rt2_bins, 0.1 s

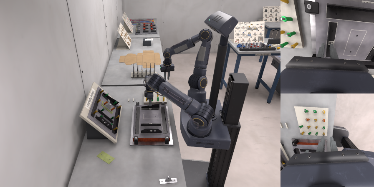R 300 -365 1072, 0 0 -100, -97 -26 0, 17. L 418 -160 941, 0 0 -100, -13 99 0, 17. Base. Camera 255 1279 1966, 14 -83 -54, -99 -15 -3

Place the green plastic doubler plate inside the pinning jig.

0 128 128 128 128 128 128 215 128 132 133 128 128 133 216 128 128 128
